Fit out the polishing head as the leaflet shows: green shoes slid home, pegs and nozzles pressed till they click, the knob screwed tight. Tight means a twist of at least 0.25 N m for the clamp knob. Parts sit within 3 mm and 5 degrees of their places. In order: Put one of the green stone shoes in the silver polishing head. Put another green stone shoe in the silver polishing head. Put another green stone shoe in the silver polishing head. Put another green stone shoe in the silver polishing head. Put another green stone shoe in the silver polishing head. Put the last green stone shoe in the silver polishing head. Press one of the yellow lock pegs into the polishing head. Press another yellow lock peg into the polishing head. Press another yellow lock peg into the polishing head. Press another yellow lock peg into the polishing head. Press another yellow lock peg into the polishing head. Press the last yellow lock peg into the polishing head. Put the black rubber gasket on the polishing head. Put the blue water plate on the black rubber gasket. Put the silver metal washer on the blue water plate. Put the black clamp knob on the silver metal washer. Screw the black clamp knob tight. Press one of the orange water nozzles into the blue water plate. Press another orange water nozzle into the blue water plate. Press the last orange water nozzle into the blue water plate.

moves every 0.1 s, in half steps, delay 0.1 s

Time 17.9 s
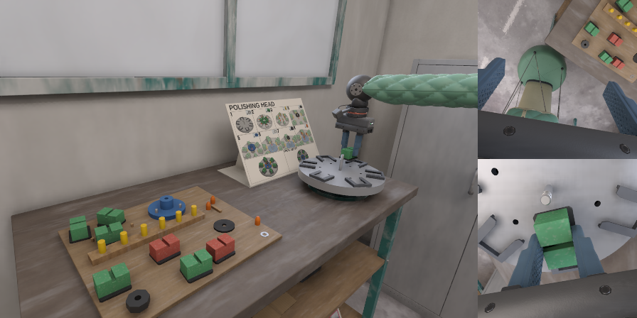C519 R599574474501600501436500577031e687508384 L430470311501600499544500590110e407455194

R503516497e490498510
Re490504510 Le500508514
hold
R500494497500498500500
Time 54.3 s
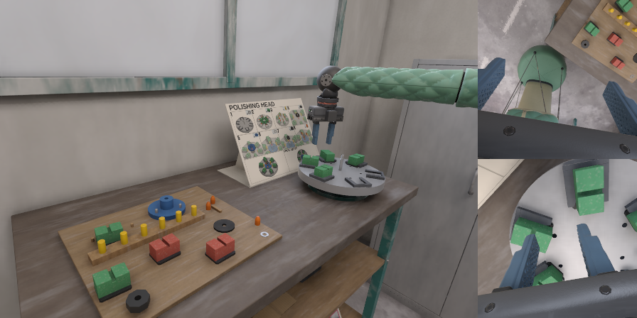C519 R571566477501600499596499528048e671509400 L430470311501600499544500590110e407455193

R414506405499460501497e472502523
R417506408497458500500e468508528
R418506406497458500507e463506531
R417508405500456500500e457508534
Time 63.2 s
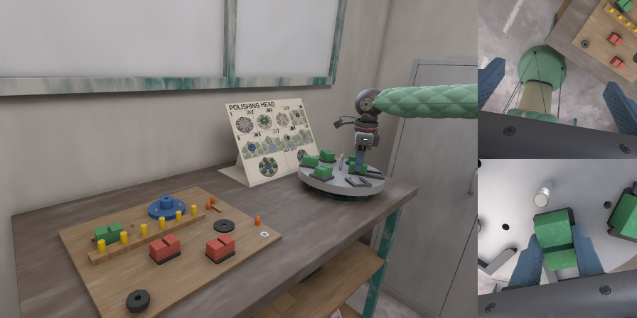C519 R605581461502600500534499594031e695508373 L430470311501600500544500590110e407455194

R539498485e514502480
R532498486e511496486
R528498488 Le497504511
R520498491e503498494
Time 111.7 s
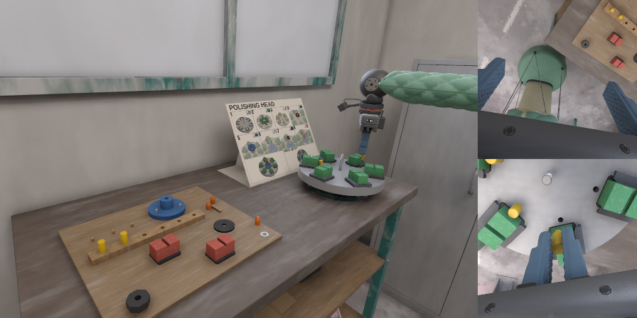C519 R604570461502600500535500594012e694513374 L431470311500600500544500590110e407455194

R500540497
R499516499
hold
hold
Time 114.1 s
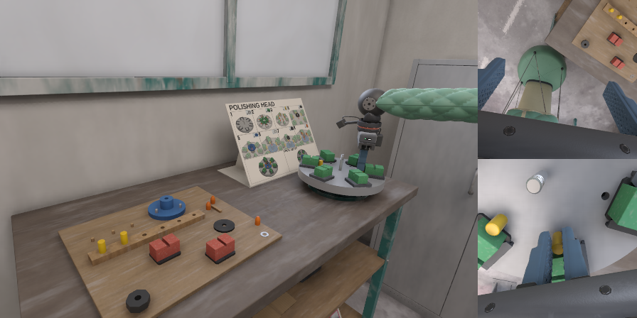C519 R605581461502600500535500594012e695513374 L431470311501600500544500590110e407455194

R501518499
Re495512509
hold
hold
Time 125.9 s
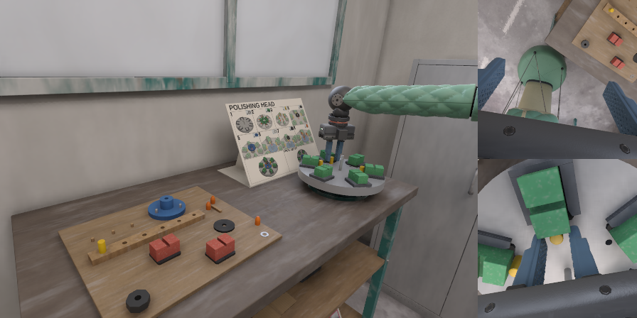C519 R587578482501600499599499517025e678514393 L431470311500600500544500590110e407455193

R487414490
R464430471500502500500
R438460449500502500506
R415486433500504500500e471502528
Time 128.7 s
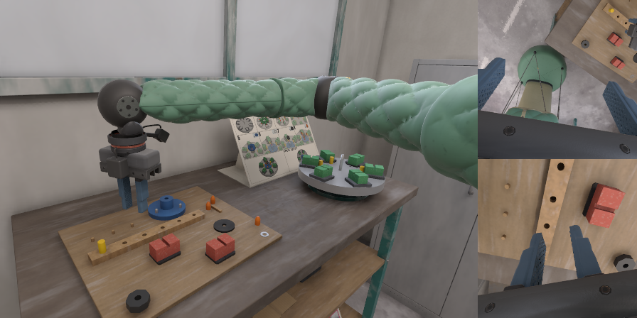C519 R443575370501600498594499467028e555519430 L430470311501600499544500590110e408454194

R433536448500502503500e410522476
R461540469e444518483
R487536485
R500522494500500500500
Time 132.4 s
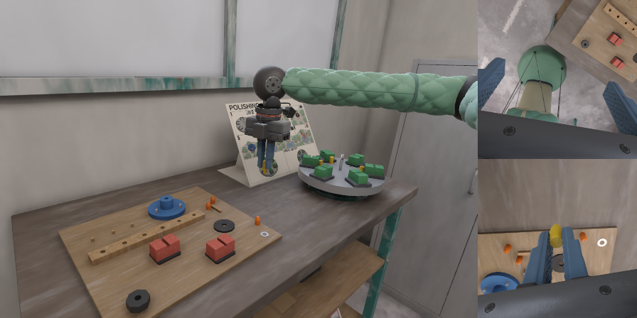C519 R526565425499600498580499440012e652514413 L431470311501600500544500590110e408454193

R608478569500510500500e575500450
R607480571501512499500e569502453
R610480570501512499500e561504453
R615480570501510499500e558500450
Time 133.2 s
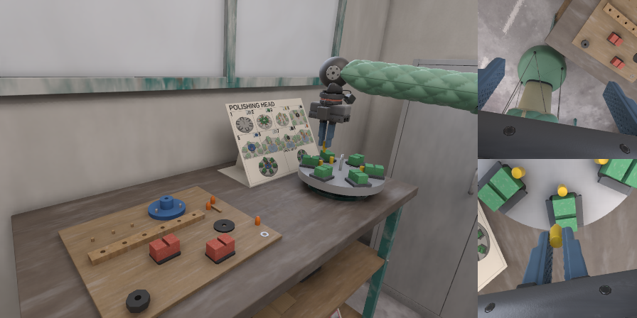C519 R574558458499600498568499427012e681515390 L431470311500600500544500590110e407455193

R607482571501508499500e521498475
R601488568501506499500e515498484
R585508556501504499500e510498490
R562534539e505500494
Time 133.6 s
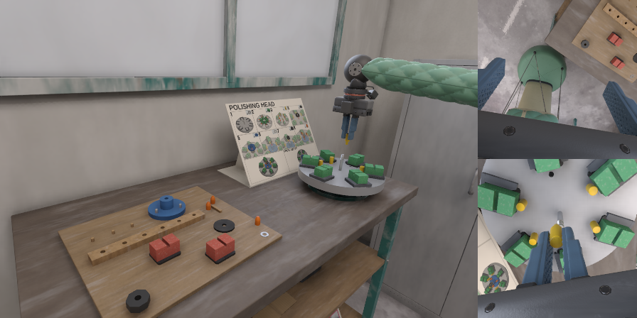C519 R596558472499600498565499424012e686515384 L431470311500600500544500590110e407455193

R535562522503502500500e501502501
R513578507e497502506
R503566500e493500510
R501546499500500500500e492502512
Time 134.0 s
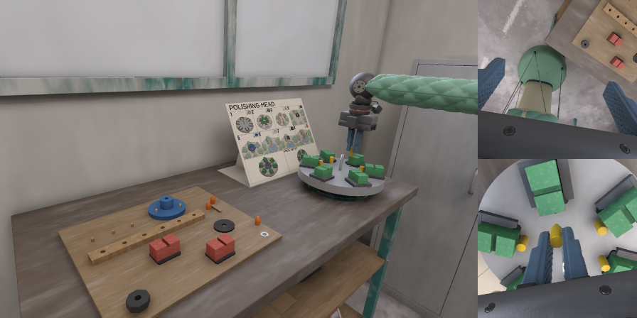C519 R601573476499600498564499423012e688515383 L431470311501600500544500590110e407455193

R500518497e489506509
R500502497e493502510
hold
hold
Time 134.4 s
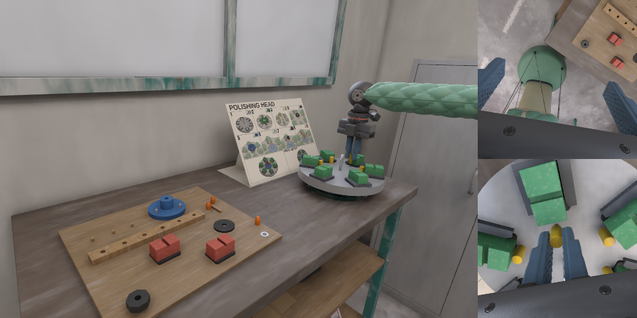C519 R601576476499600498564499423012e688516383 L431470311501600500544500590110e407455193

hold
hold
R504500501
R510504504
R509508503
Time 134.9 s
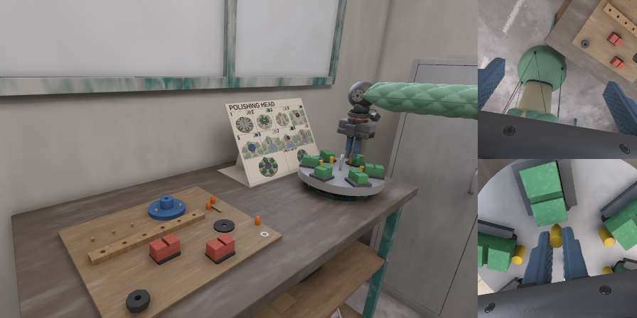C519 R601576477499600498564499423012e688516383 L431470311501600500544500590110e407455194

R503512500
R500512497
R500510497
R501504496
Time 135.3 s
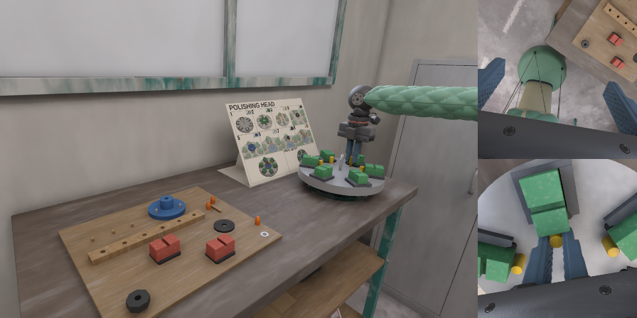C519 R602579477499600498564499423012e687515383 L431470311501600500544500590110e407455193

hold
hold
hold
R500504497
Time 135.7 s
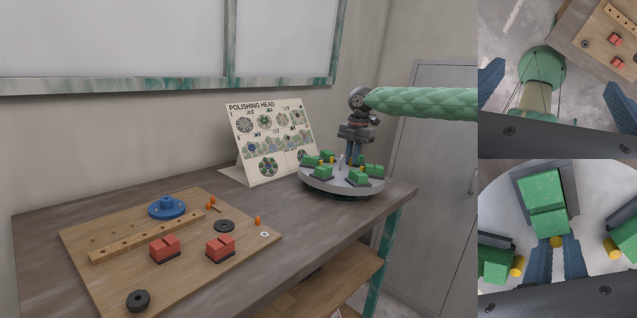C519 R602580477499600499564500423012e687515383 L431470311501600500544500590110e407455194

R503510497
R503512497
R503516497
hold
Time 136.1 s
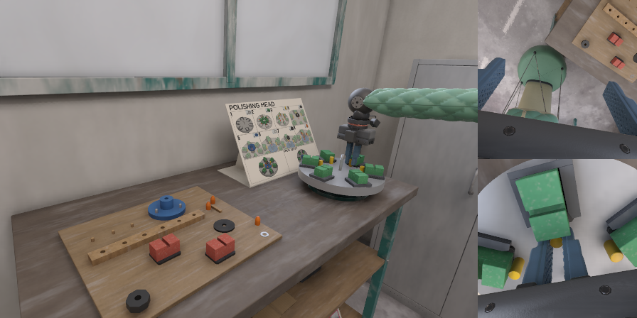C519 R602582477499600499564500423012e687515383 L430470311501600500544500590110e407455194

R503508497
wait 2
R503502497500500500515
R503494497500500500513e492510506
Re495504509
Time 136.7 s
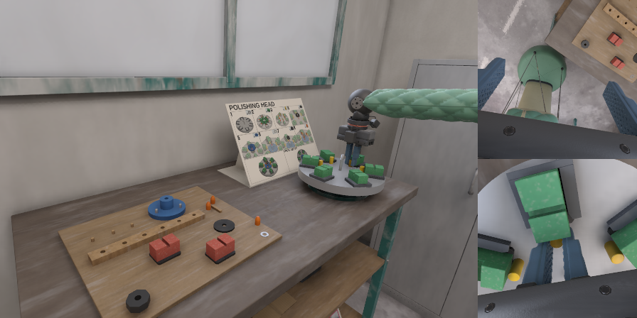C519 R602582477499600499564500423027e687516383 L431470311501600499544500590110e407455194

R501490496
R503478494
R500458494
R497434494e492500509
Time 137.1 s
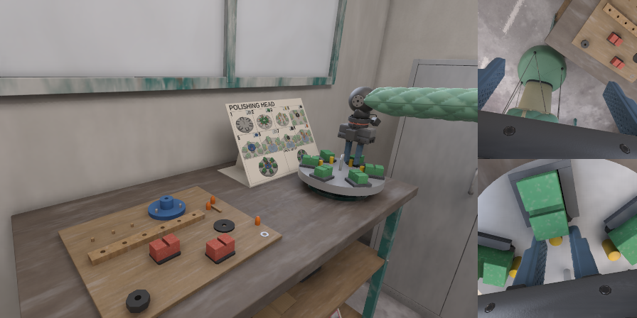C519 R602578477499600499564500423025e688515383 L431470311501600500544500590110e407455193

R488420489e490502513
R465438470e488498516
R438466449500498500540e484498520
R413488432500496500540e478498526
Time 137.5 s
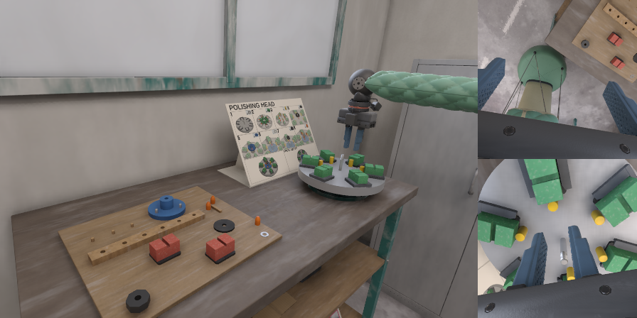C519 R594565471499600499565500424025e687515384 L431470311500600500544500590110e407455193

R404502423500496500540e473500532
R402510421500496500532e468500536
R396512418499494501500e462500544
R396508421499494501500e455500548
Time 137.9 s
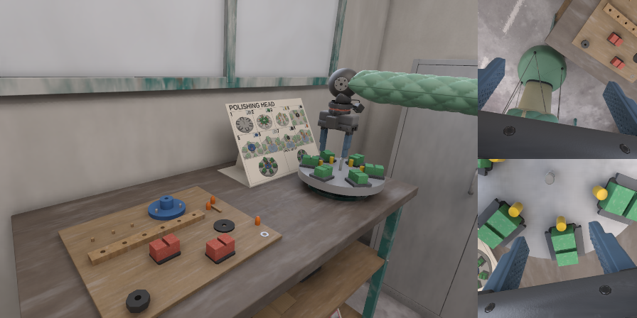C519 R572567454499600499567500426068e682515390 L430470311501600499544500590110e407455194

R400504425500494500500e448500552
R399506424500494500500e441498557
R399508424499494501500e435498557
R399508424499494501500e428500561
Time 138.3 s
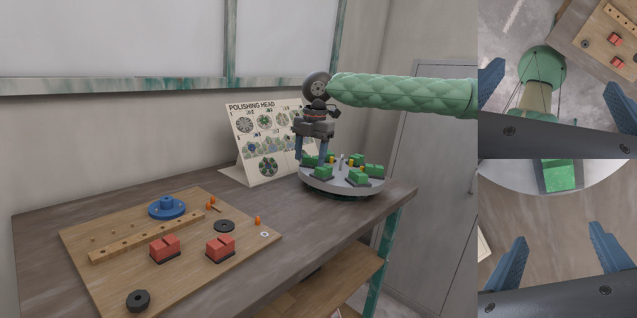C519 R549569438499600499571500429068e671515400 L431470311500600500544500590110e407455194

R400508425e421500560
R400508422499496501500e414500562
R404508421499494501500
R401508418500494500500
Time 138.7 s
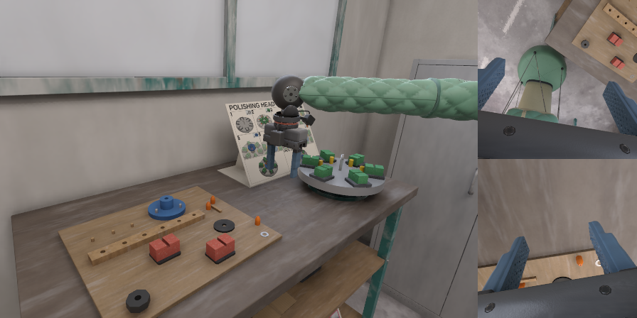C519 R527572421499600498573499432068e654515413 L430470311501600499544500590110e407455194

R399508418500494500500
R399510418499494501500
R404512423499496501500
R419526434501496501500
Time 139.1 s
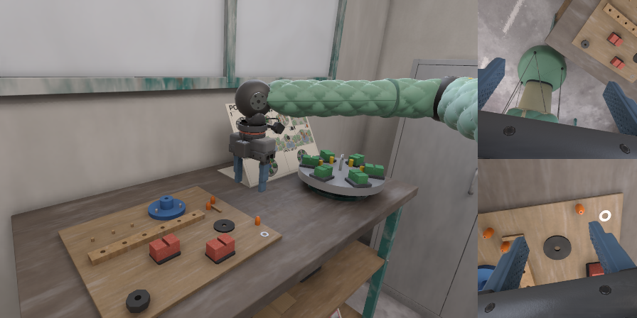C519 R505575404500600498576499435068e630516424 L430470311501600499544500590110e407455194

R435542447e407508531
R465544470e442504517
R488536486
R501520496499500501500
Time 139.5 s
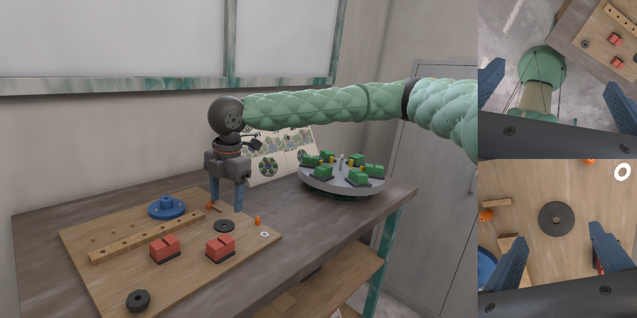C519 R495585396500600499576499435068e618517428 L430470311501600499544500590110e408454194

hold
hold
hold
R497512497500496500500
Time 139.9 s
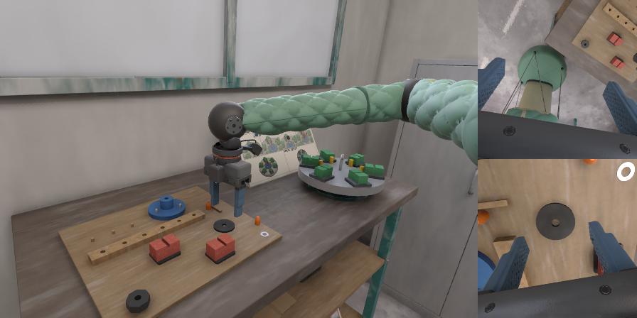C519 R495586397499600498576499436068e618517428 L431470311500600500544500590110e408454194

R497530500500492500500
R499544501500488500500
R500550500500488500500
R501540499
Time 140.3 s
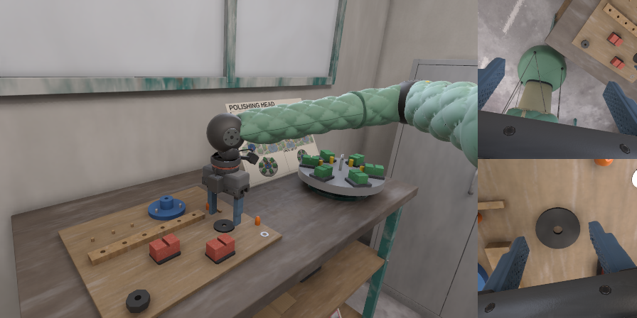C519 R495595397500600498581499442068e616519429 L430470311501600499544500590110e408454194

R500520497501498501473
R500504497
hold
hold
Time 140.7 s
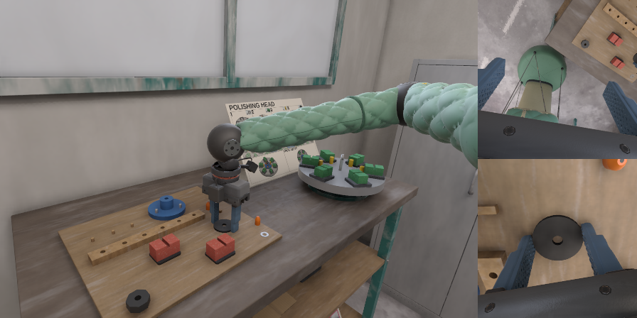C519 R495598397499600498582500442052e616520429 L431470311500600500544500590110e408454194

R500498497500500500500
R500484500
R504466501
R523442513
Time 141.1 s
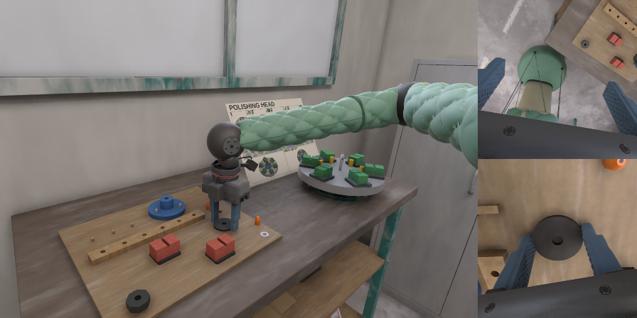C519 R495595397499600498582499443052e617519428 L430470311501600499544500590110e408454194

R545430528
R571436545
R588454558
R592464568
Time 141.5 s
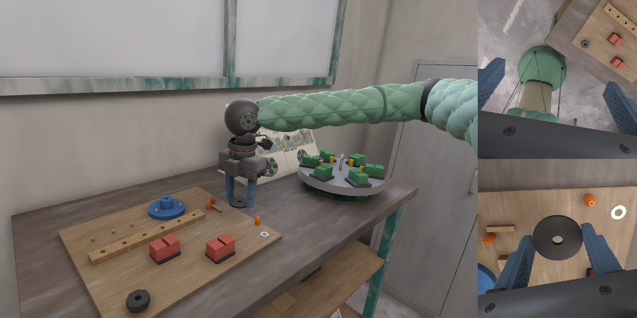C519 R509582407499600498582500443052e635516422 L431470311500600500544500590110e408454194

R591466570
R591466570e582498457 Le497506511
R595466568e579504454
R597464567
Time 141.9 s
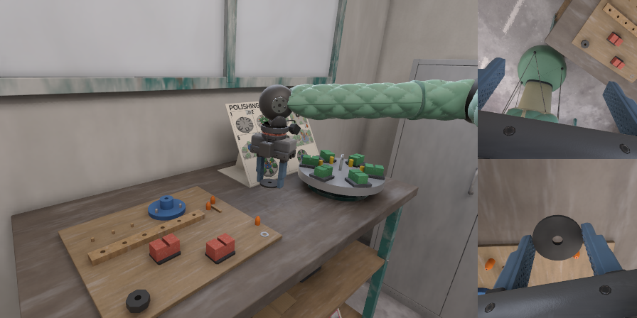C519 R529576423499600498582500443052e656515411 L430470311501600500544500590110e407455193

R597464567
R594466567
R594468564e551504460
R595468565e544508462
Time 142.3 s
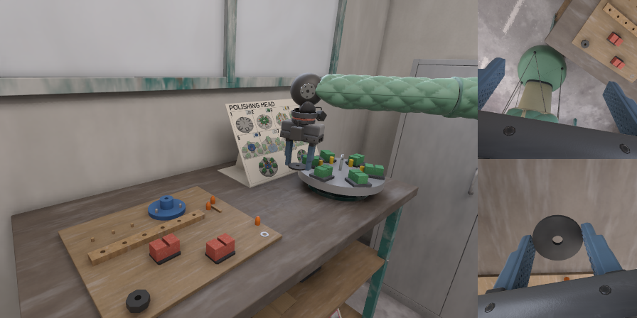C519 R551569438499600498582499443052e672515399 L431470311500600500544500590110e407455193

R595466568e540504466
R595468568e533500471
R592466568e528500474
R594466567e523498478
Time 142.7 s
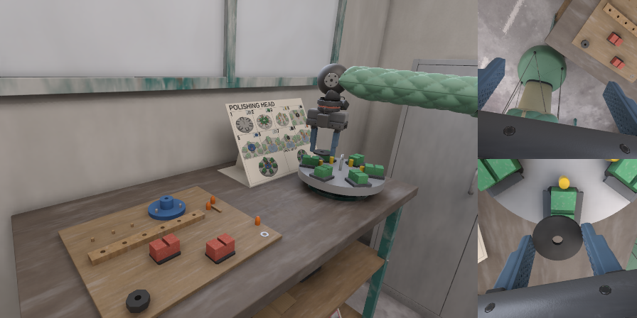C519 R572562454499600498582500443052e681515390 L431470311501600500544500590110e407455194

R591472564e518498481
R575498549e512498487
R553526534e505498494
R527536518e500500503
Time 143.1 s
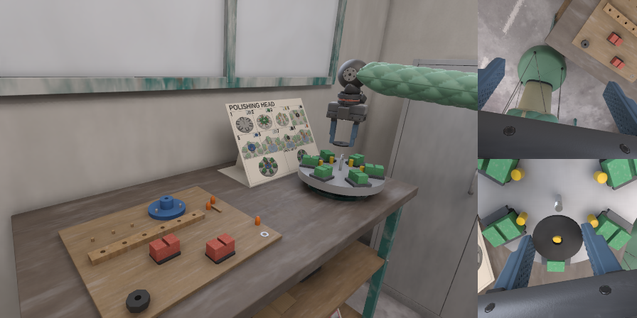C519 R588562466499600498582499442052e686515385 L431470311500600500544500590110e407455193

R509532505
R501516499
R503502497
hold
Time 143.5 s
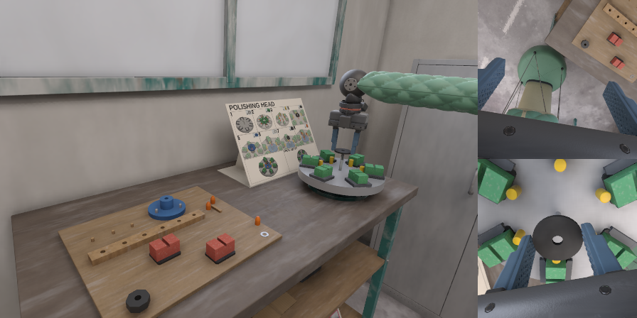C519 R589567467499600498582499443052e686515384 L430470311501600499544500590110e407455193

hold
R501498499
R503500500
R503504500
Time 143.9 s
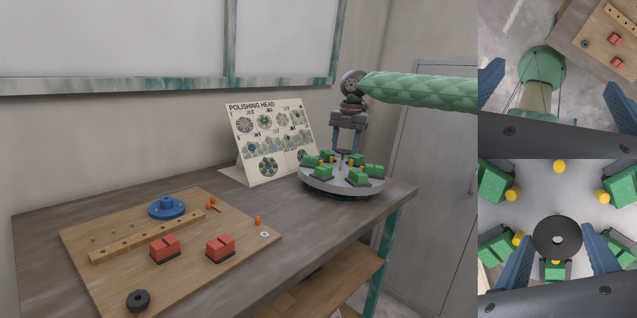C519 R590568467499600498582499443052e686515384 L431470311500600500544500590110e407455194

R501508499
R500510497
R500510497
hold
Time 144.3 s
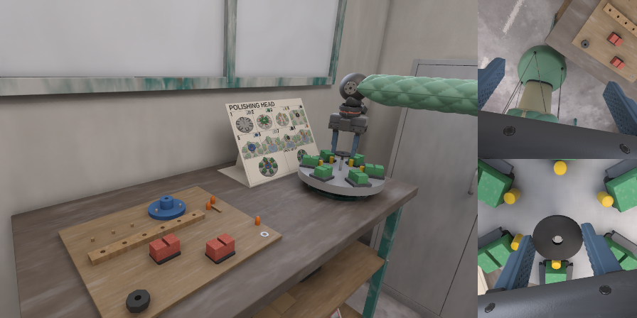C519 R590570467500600498582499443052e686515385 L431470311501600500544500590110e407455193

hold
hold
R500508497
R501520496
